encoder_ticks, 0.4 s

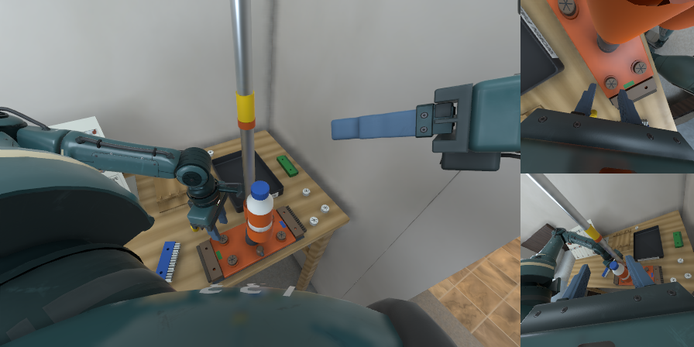R joints 85 37 -62 125 -81 49 -153, 337 59 424, 4 89 -45, 91 -22 -36, 64. L joints 46 80 -75 132 68 -68 -19, 290 284 67, 1 -12 -99, -95 -30 2, 40. Torso joints 356. Base. Head 32 46. Camera 98 42 565, 60 37 -72, 52 -85 0
3011,2469,1347,3476,1125,2610,304,64,2573,2955,1192,3546,2827,1271,1830,40,356,0,0,2048,2407,2568

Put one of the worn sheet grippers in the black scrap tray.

2921,2340,1318,3469,828,2394,238,64,2557,2963,1183,3569,2795,1303,1819,40,356,0,0,2048,2407,2569
